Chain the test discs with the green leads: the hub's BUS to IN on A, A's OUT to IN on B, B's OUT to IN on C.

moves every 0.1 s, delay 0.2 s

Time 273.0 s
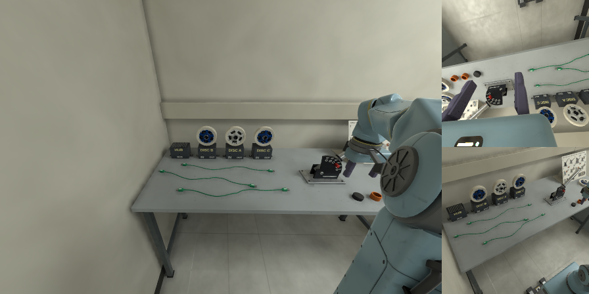C530 R602578341500600500400500502072e557523273

hold
B501500504
B504500514
B508500528
B512500542
B515499553
B518498562
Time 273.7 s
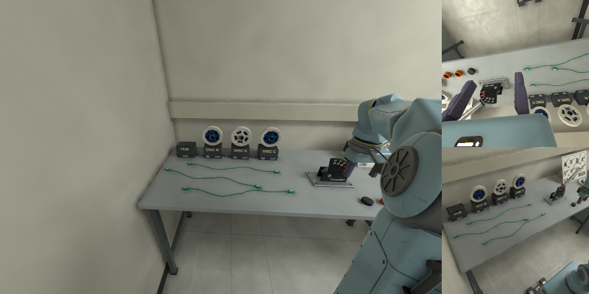C530 R602578341500600500400500502072e557523273

B519498568
B520497573
B519495574
B518494573
B517494568
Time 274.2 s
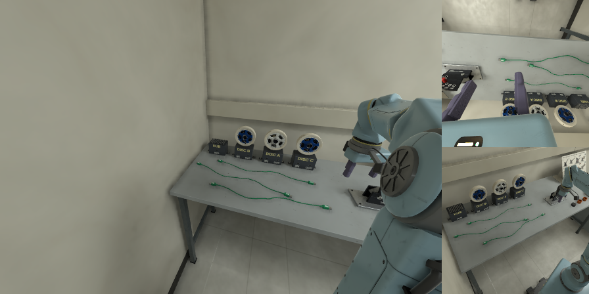C530 R602578341500600500400500502072e557523273

B515494560
B511495550
B508496539
B505497526
B502498512
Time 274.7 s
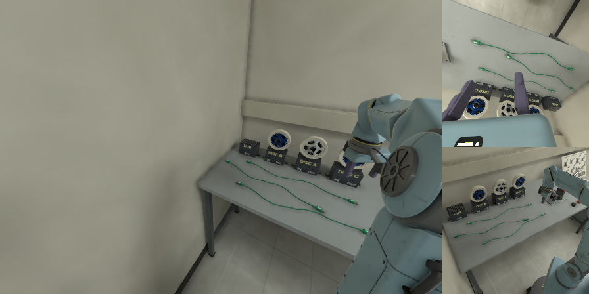C530 R602578341500600500400500502072e557523273

hold
hold
hold
hold
R502502505501497497460
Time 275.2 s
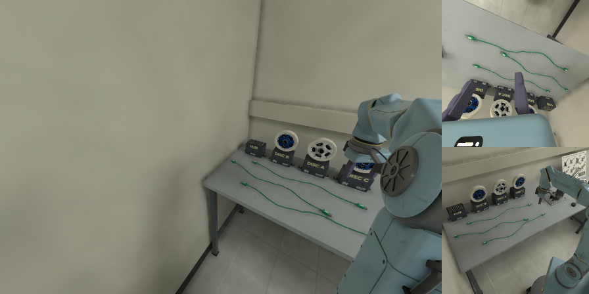C530 R602578341500600500400500502072e557523273

R505504512502493494460
R508508522503487489460
R510511531505481484464
R509513539506475481500
R508515545506471479500
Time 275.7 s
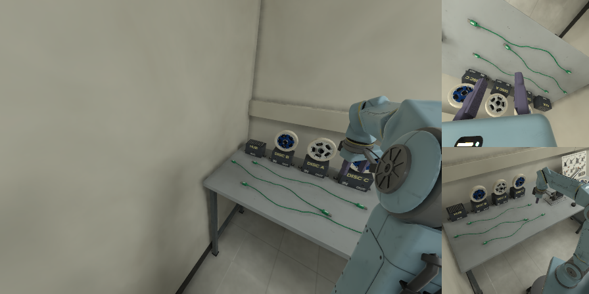C530 R605581350515599506403516483037e557524276

R505516551506469478500
R503515554505468478500
R500513553504468479500
R498513553503467479500
R494514553501467480500
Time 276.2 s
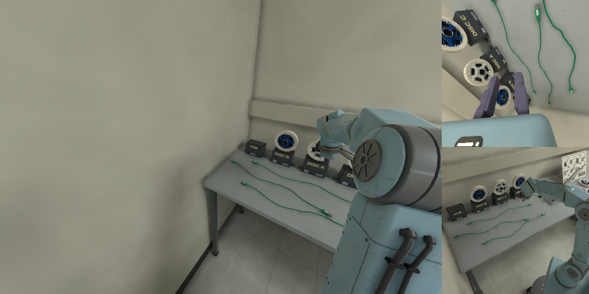C530 R608589377541586531439551439027e559527287

R489515553500467480500
R485515553500466480500
R481515552500467480500
R476516551501467480500
R471517551501466480500
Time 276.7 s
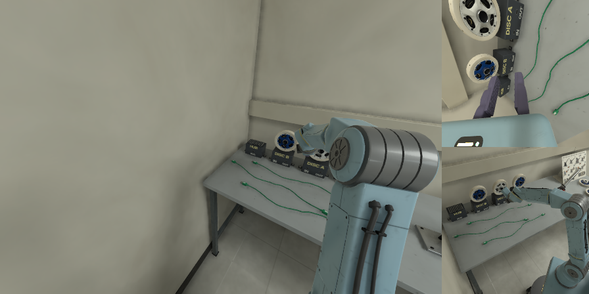C530 R602597405542570558506561421027e561533302

R468516548501467480500
R464519547501467479500
R462521544502467480500
R462521540503466481500
R461523537504466482500
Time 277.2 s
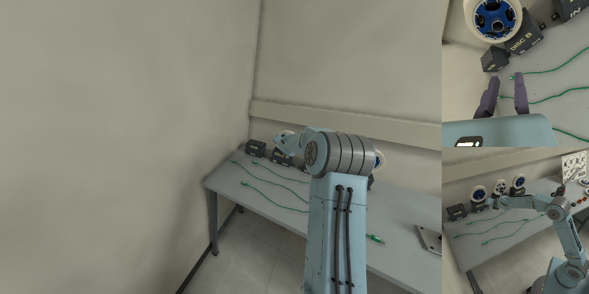C530 R584607431523556579571547447027e559544318

R459525536504466482500
R456526533505465483500
R459526526506466486500
R458527520506467488500
R459527515505468489500
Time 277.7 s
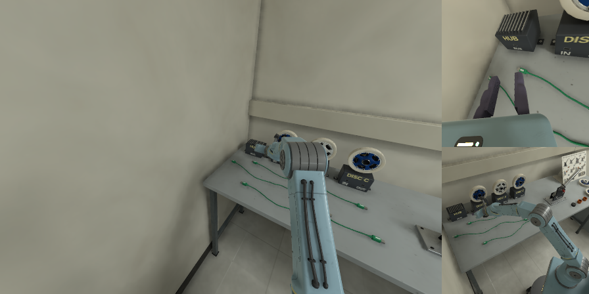C530 R562620449485548586598521506027e554559334

R464526511505470491500
R468525508504473493500
R473525508503477495500
R476523508503481496500
R482520508502487497500
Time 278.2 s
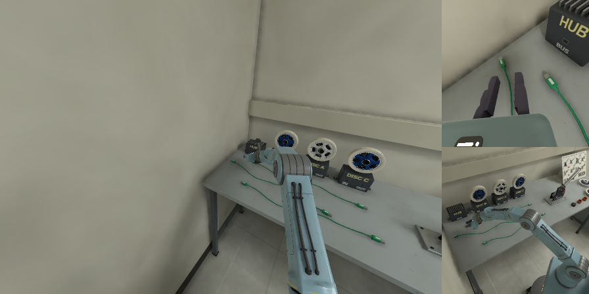C530 R543634456450547573583503556027e557576345

R486514507501493499500
R492508505500497500500
R497506503500499500500
R499503502
hold
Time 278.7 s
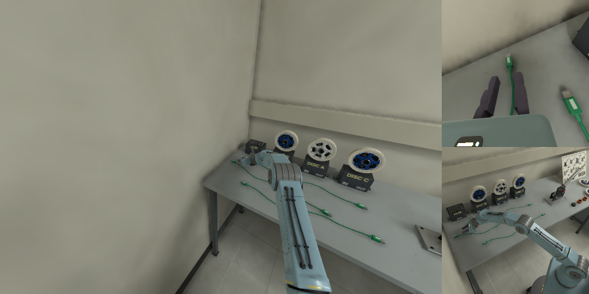C530 R536642459442547566575500566027e556587350

hold
hold
R496504502500499500491
R490508505
R485512509500498500500
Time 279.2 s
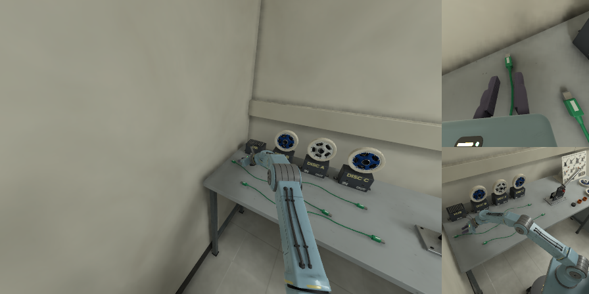C530 R536642460441547566575500567027e556588351

R482513510500497500500
R485514509
R491513506
R497511502
R500508500
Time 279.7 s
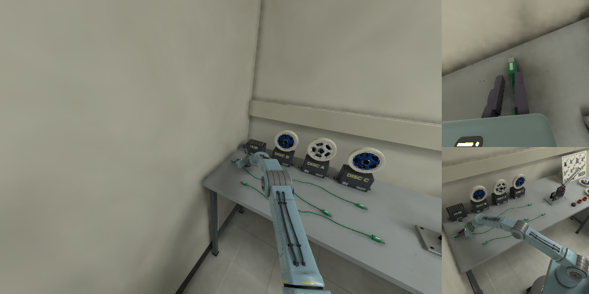C530 R528649464439547564572500569018e552599354

R500504500
hold
hold
R500501500500500500482
hold
hold
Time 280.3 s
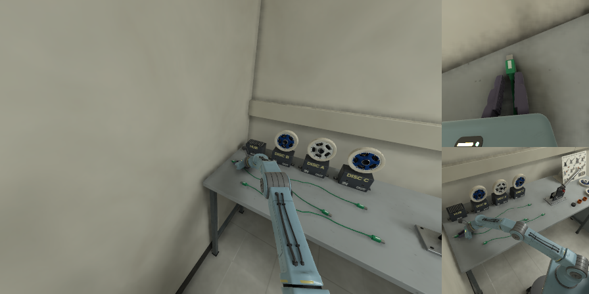C530 R528652464439547564573500569018e552601354

hold
hold
hold
hold
hold
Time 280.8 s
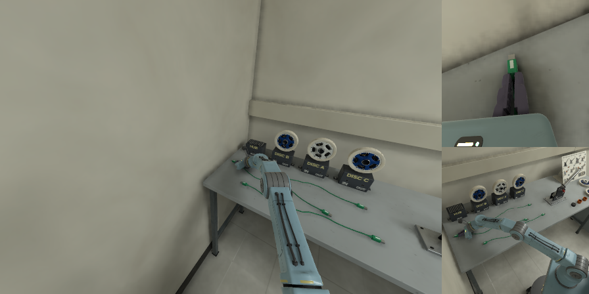C530 R528652464439548564572500569007e552601354

R501497501
R502494501501501500500
R504489501501505500500
R506485502501510501500
R511486503502516501500
R516489503503520500500
R518491503503522500500
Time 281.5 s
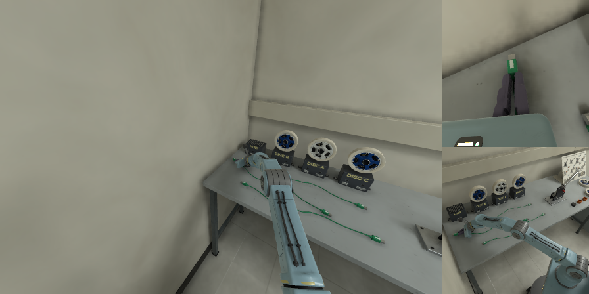C530 R530647465446546571579500561007e551592352

R518492504503522501500
R516495503503520501500e492487495
R513498502502518500500e481492497
R512499502501517500500e469497498
R512498503502517500500e461503499
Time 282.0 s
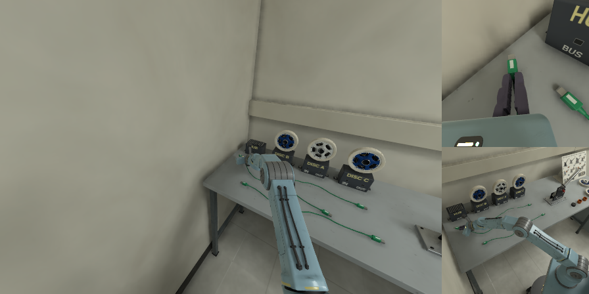C530 R540643466477541588596498526007e546583349

R514499503503520500500
R516500503504522500500
R517501505504522500500
R519503507504521500500
R517504511503517500500
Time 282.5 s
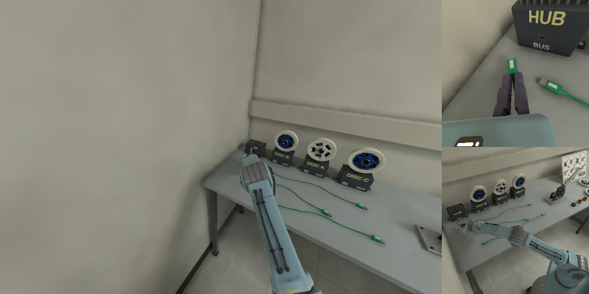C530 R548643467509538592600499491007e524589349

R515505514502511500500
R513504514502506500500
R510504513
R505503510
R503501505
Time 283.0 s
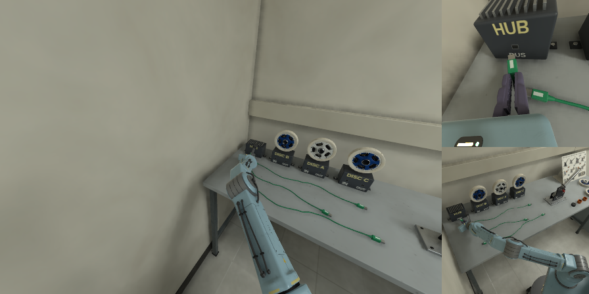C530 R556645473530535589595500468007e522605352

R501500502
R501499501
hold
hold
hold
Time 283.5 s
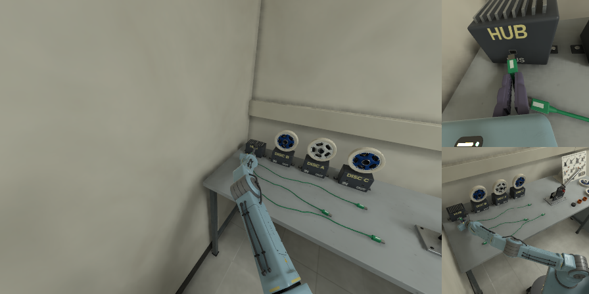C530 R558646475530534589595500468007e524606353

R499499498
R499499497
R500499497
R501500499
hold
R501499501
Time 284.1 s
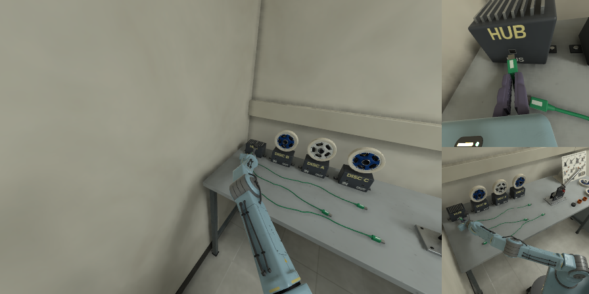C530 R558645474530534589595500469007e523605353

hold
hold
hold
R500500502
R501500504
R502500504
